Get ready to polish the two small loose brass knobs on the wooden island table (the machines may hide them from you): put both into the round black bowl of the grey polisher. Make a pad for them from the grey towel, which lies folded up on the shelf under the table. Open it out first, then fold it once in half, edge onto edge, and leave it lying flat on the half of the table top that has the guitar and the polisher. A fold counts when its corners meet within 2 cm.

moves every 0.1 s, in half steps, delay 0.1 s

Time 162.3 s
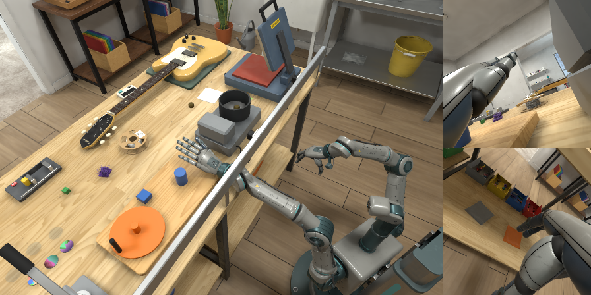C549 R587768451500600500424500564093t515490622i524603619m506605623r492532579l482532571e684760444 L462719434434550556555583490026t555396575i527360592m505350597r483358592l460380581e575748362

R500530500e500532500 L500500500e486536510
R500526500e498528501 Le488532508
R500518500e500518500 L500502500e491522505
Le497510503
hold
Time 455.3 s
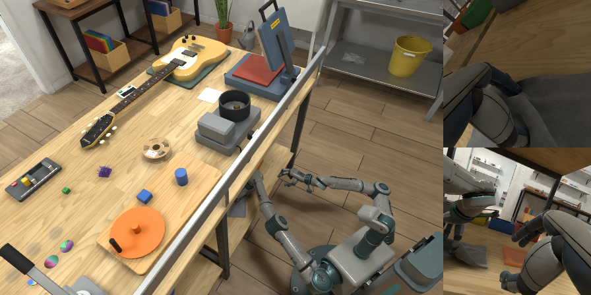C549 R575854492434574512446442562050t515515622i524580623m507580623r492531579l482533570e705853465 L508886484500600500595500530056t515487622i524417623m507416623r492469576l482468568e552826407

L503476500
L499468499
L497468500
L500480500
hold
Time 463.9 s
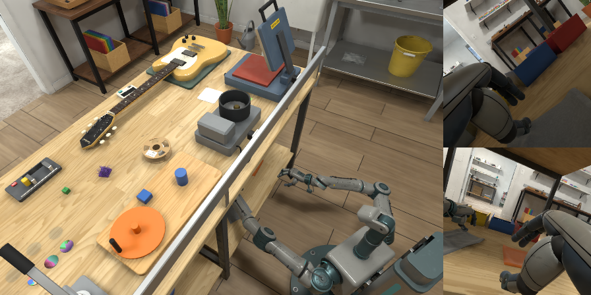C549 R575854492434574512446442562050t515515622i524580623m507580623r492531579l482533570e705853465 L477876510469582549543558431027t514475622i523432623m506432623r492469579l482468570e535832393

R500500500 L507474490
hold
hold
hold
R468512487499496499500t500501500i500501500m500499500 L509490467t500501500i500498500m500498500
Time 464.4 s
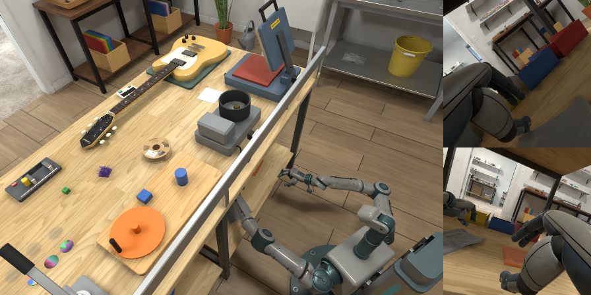C549 R575854492434574512446442562050t515515622i524580623m507580623r492531579l482533570e705853465 L478872508469582549543558430025t515473622i523432623m506432623r492469579l482468570e532826389

R437526474494494497500t501508499i499497500m499495499r500500498l500500499 L519478433t500503500i500497500m500496500
R424528470494492497500t500503500i500497500m500496500r500500499l500500501e428522515 L523472420500498503500m500497500
R426530471494494497500t500502501m500496500l500500501e427520511 L526474423t500504500i500497500m500496500
R425532468493494496500t500500501i500497500e428520506 L524476421500500503500m500498500
R425528468496492496500i500495500m500497500e428514504 L524474421500500503500t500504500i500496500m500497500
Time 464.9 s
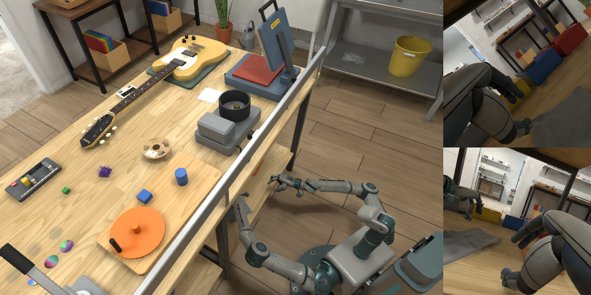C549 R558861485435576504441447561042t515519622i524577623m506576623r492531578l482532570e691856468 L483865490467581548543559431033t515476622i523428623m506428623r492469579l482468570e524818370

R427530470496492496500i500498500m500499500e429512499 L524476421500500503500
R425528468494492497500t501510498i500494499m500494499r500500498l501500499e429510497 L524474421500498503500t500504500i500496500m500497500
R425530468494494497500t500504500i500497500m500497500r499500500l500500501e428510492 L524476421
R425530468494494497500t500509498i499493499m500495499r500500498l501500499e426508488 L524476421499500501500t501503500i500497500m500496500
R425528468494492497500t499500500i500498500m500499500r500500501l500500501e427506484 L523474420499500501500
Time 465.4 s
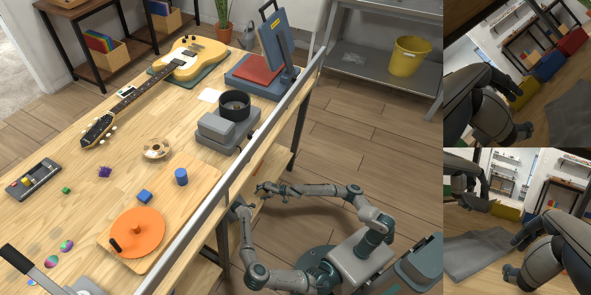C549 R537870476438579495435453559030t516525622i524571623m506570623r491531578l482532570e671860468 L489858469464579549541561432042t514481622i524423623m506424623r492469579l482468570e520816346

R425530468496492496500t500509498i500496500m500495499r500500498l501500499e427506481 L524474421499498504500t500503500i500497500m500496500e504534411
R425530468494494497500t500500501i501500501m500499501r500500501l500500501e429504477 L524476421
R430530472494494497500t501511497i499495499m500494498r500500498l501500499e434502474 L522478427499500501500
R458528483t500497501i500499500m500501501r500500501l500500501 L516484457
R486532495i500501500
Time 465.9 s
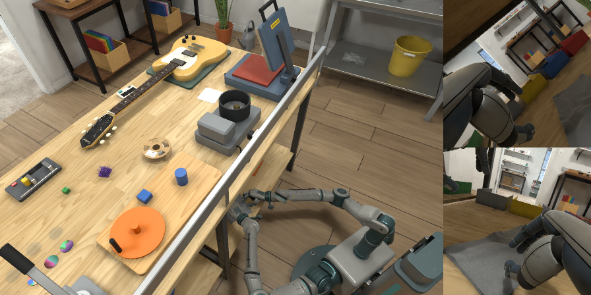C549 R518878468442580487429458557016t516534620i523565623m506565622r491531577l482532569e651860463 L495851449461578548540562433049t515484622i524420623m506420623r492469579l482468570e522826322

R500532503
R503530503
R513518518
R525506532r500500499
R530500539e527500512
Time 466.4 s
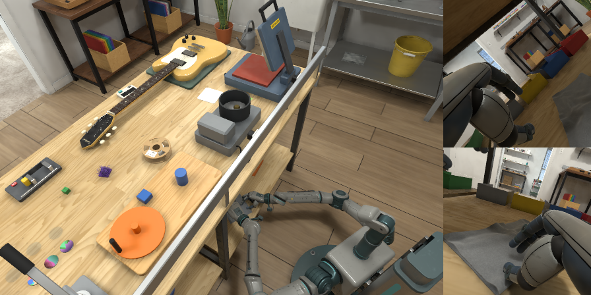C549 R519884470441580487430458557024t515528622i524567623m506568623r491531579l482532570e651863461 L495851448461579548540561432049t515484622i524420623m506420623r492469579l482468570e522828320

R530500539e527498512
R530500539e529494513
R530498539e527492512
R531500540e527492512
R530500539e526492511
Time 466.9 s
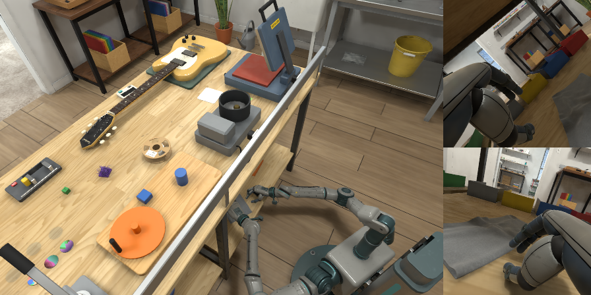C549 R528884481441580487430457557025t515528622i524567623m506568623r491531578l482532570e659862465 L495851448461579548540561432049t515484622i524420623m506420623r492469579l482468570e522828320

R530502539e524492509
R530500539e524490509
R530500539e524490509
R530500539
R530498539
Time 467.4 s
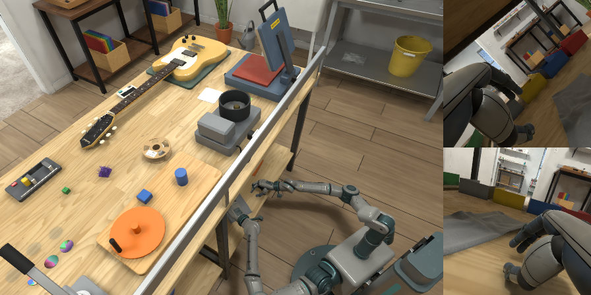C549 R536884491441580487430458557025t515528622i524567623m506568623r491531578l482532570e666860467 L495851448461579548540561432049t515484622i524420623m506420623r492469579l482468570e522828320

R528500537
R530502539
R528498537
R515484525
R502474510
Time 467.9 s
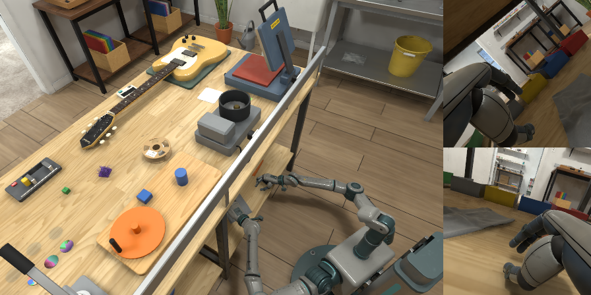C549 R543884501441580487430458557025t515528622i524567623m506568623r491531578l482532570e671856469 L495851448461579548540561432049t515484622i524420623m506420623r492469579l482468570e522828320

R496470502
R492472500
R480478495e480496498
R464484488
R459488486
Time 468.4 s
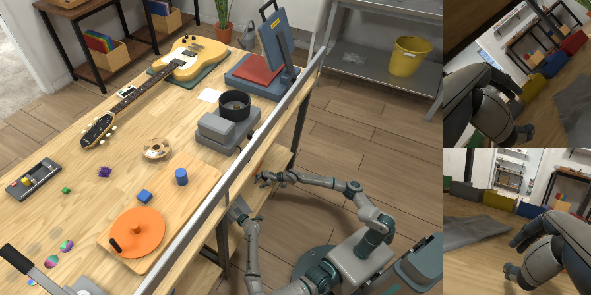C549 R539876501441580487430458557025t515528622i524567623m506568623r491531578l482532570e667853469 L495851448461579548540561432049t515484622i524420623m506420623r492469579l482468570e522828321

R461490486
R478494491
R494498497
hold
hold
R482504467
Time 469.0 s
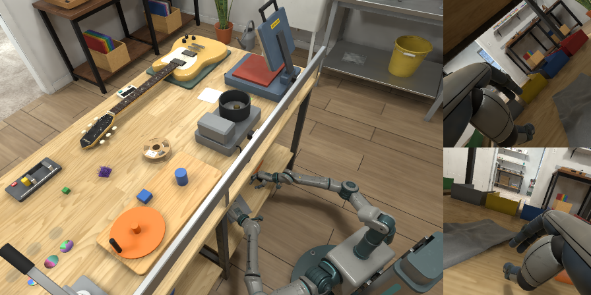C549 R534875499441580487430458557025t515528622i524567623m506568623r491531578l482532570e663852469 L495851448461579548540561432049t515484622i524420623m506420623r492469579l482468570e522828321

R465510432e480514492
R459512418e473522488
R461512419e470524485
R461508422
R461512422
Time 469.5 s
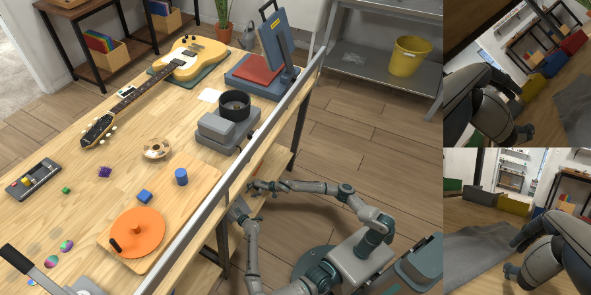C549 R526877483441580487430458557025t515528622i524567623m506568623r491531578l482532570e657856466 L495851448461579548540561432049t515484622i524420623m506420623r492469579l482468570e522828321

R464512428
R468514437e471518481
R482518464e481520485
R495522487
R501524499
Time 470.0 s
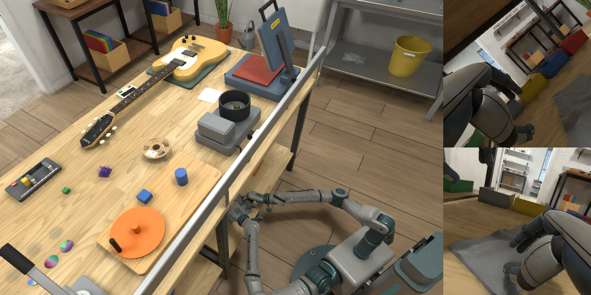C549 R517881466441580487430458557025t515528622i524567623m506568623r491531578l482532570e649860462 L495851448461579548540561432049t515484622i524420623m506420623r492469579l482468570e522828321

R500522500
R499514501
R500506500
hold
Rt499499501
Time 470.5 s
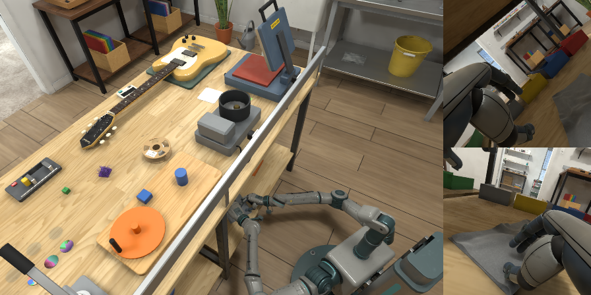C549 R517885466441580487430457557024t516528621i524567623m506568623r491531578l482532570e649862461 L495851448461579548540561432049t515484622i524420623m506420623r492469579l482468570e522828320

R501500501
R510500515
R521502528
R525502535
R527502533e526498511
R528502534t498498500e526500511
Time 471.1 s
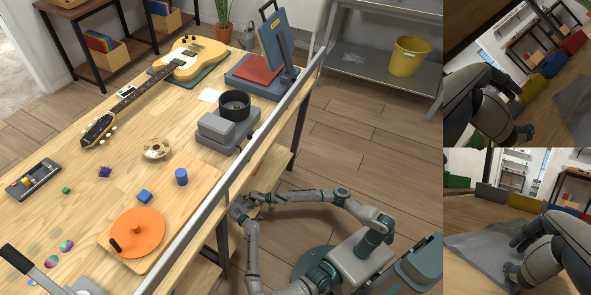C549 R521885472441580487430458557024t516529622i524567623m506568623r491531578l482532570e653861463 L495851448461579548540561432049t515484622i524420623m506420623r492469579l482468570e522828320

R525502535t498497500e524498509
R524500533
R525500535
R527502533
R527502533
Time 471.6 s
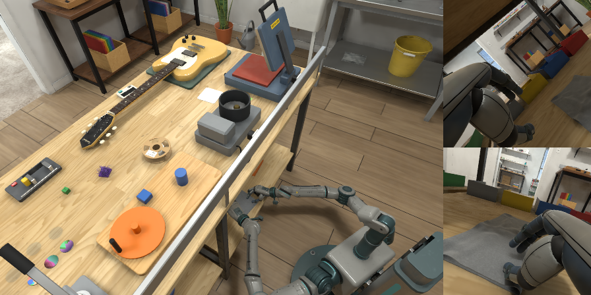C549 R529885481441580487430458557025t515528622i524567623m506568623r491531578l482532570e660860466 L495851448461579548540561432049t515484622i524420623m506420623r492469579l482468570e522828320

R527502533
R525502535t498497501e521494506
R525502535e521492506
R525502535t497497501e521492506
R527502533e520494505
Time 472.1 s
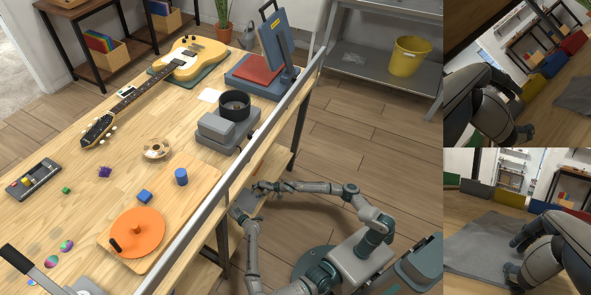C549 R536885491441580487430458557025t515528622i524567623m506568623r491531578l482532570e667857468 L495851448461579548540561432049t515484622i524420623m506420623r492469579l482468570e522828320

R527502533t497497500
R527502533
R524500533
R511486524
R493470510
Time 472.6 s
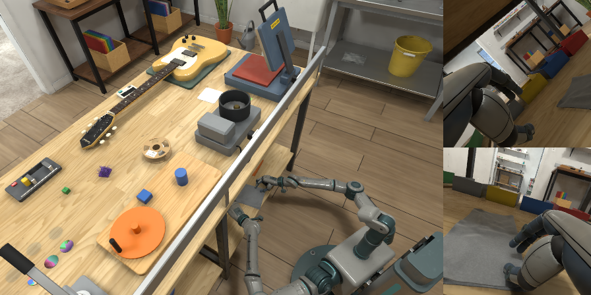C549 R542885499441580487430458557026t514527622i524567623m506568623r491531578l482532570e671854470 L495851448461579548540561432049t515484622i524420623m506420623r492469579l482468570e522828320

R482462502t501500500
R475466501t502502500
R465472497
R459476494
R474486495
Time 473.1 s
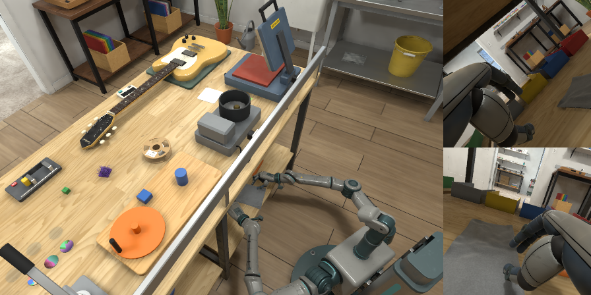C549 R536876499442580487429458557026t515527622i524567623m506568623r491531578l482532570e666849470 L495851448461579548540561432049t515484622i524420623m506420623r492469579l482468570e522828321

hold
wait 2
Lt500501500i500498500
Lt500507500i500492499m500496500r499499505l500499502
Lt500515501i499484498m499488501r498490523l498495514
Lt500521500i498481496m498481500r496462541l494477530
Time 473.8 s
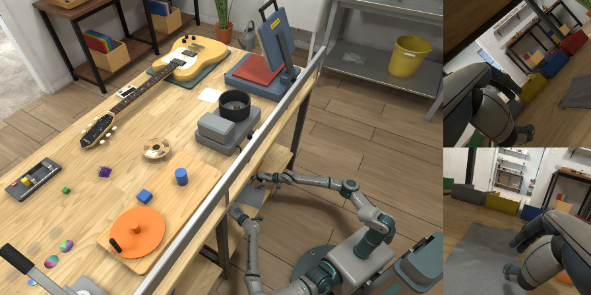C549 R534875499441580487430458557025t515527622i524567623m506568623r491531578l482532570e663848469 L495851448461579548540561432053t515486622i524418623m507419623r491469580l482468571e522828320

Lt500519499i498484496m498480499r495436535l490448530
Lr498440516l492443515
Lr501469501l494456498
Li500499500r501486497l500481495
Lr500492498l501493497
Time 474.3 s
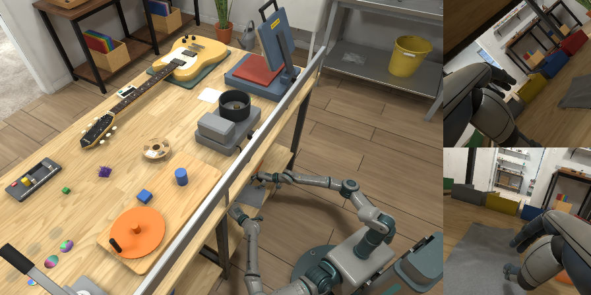C549 R534875499441580487430458557025t515527622i524567623m506568623r491531578l482532570e663848469 L495851448461579548540561432093t515510622i521396619m504395623r487402621l471408603e522828320

L500500500501500501500l501497499
L501496501500502506500r500497499l500497498
L504492507498508514500
L509488514498514526500
L515486519497518535500
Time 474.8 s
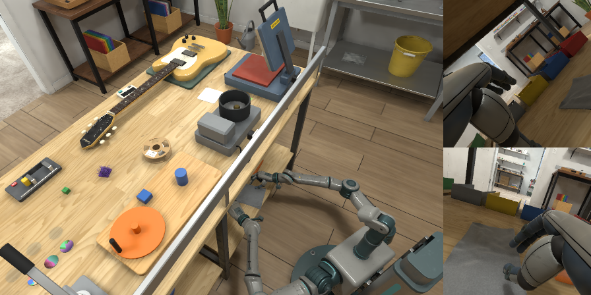C549 R534875499441580487430458557025t515527622i524567623m506568623r491531578l482532570e663848469 L495850449457576549533564430093t515510622i521396619m504395623r487394619l472399599e522828321

L523482525496524545500e497500506
L532478527495528555500e496508507
L542480528493532562500
L555482532492538570500
L566488532491542577500e496502513
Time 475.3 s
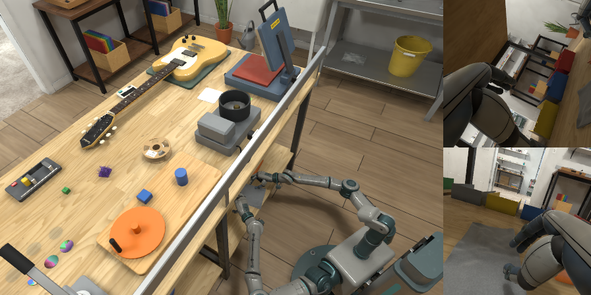C549 R534875499441580487430458557025t515527622i524567623m506568623r491531578l482532570e663848469 L502845456440555558487565425093t515510622i521396619m504395623r487394619l472399599e521828323

L577498529490544584500e495508511
L586508526490546589500e495506514
L593518521490546592500e495504517
L595532515490548595500e495506517
L594542508489548597500e495508520
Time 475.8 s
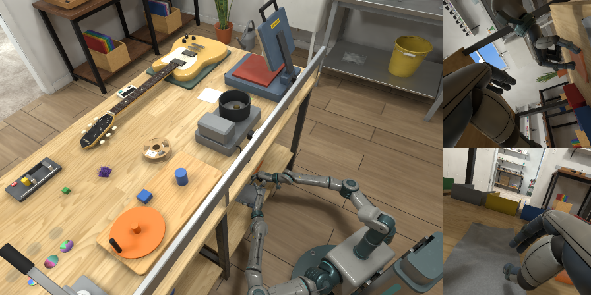C549 R534875499441580487430458557025t515527622i524567623m506568623r491531578l482532570e663849469 L524844464441511580422517440093t515510622i521396619m504395623r487394619l472399599e520828327

L588552500490546598500
L578556496493544595500
L569562494494542594500e494510519
Re499500499 L558562491496538589500e495510517
L544560489497534585500e496510516
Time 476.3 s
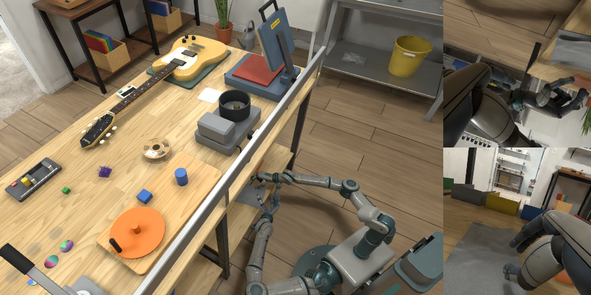C549 R534875499441580487430458557025t515527622i524567623m506568623r491531578l482532570e663849469 L548857465486482597426436477093t515510622i521396619m504395623r487394619l472399599e519831331

L532554489498532578500e496510513
L522550491499528571500e496510510
L514542494501524564500e498510514
L510534495502520557500e497510509
L506524497501514545500e497508506
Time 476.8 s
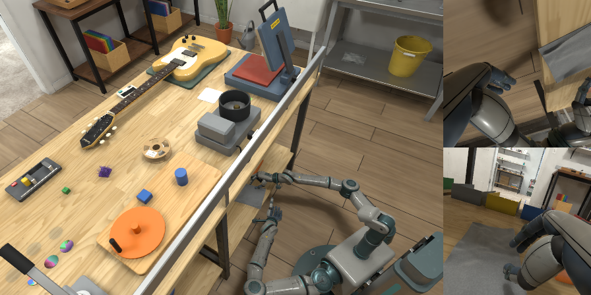C549 R534875499441580487430458557025t515527622i524567623m506568623r491531578l482532570e663848469 L558872462526487596484402491093t515510622i521396619m504395623r487394619l472399599e518834335

L501520499501510534500e499508507
L500512500502508524500
L501508499502506516500
hold
L500500500
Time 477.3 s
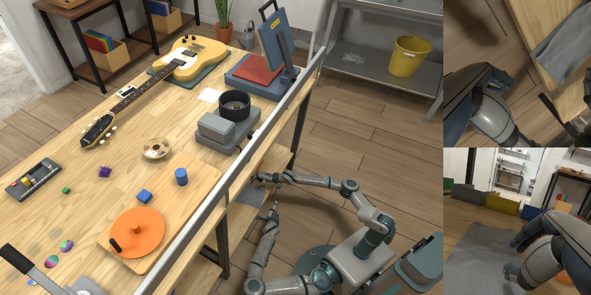C549 R534875499441580487430458557025t515527622i524567623m506568623r491531578l482532570e663849469 L559877462539495592513401489093t515510622i521396619m504395623r487394619l472399599e517835336

hold
hold
R490506496 L496510507t500496500i500503501m500505500r500503500l500502501
R483512492 L492520514t500488500i500510503m500512500r500512500l500508504
R480514489 L491524519t500488500i500510503m500513500r500512500
R480512492 L491522519t500488500i500510502m500513500r500511500l500506503
